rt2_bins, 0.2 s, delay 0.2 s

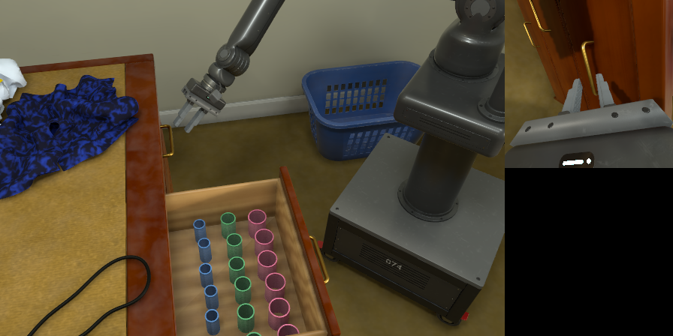R 622 469 110, 29 68 -68, 50 50 71, 29. Camera -87 1171 977, 39 -57 -73, -83 -56 0

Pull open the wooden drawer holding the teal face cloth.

0 133 139 116 128 126 127 188
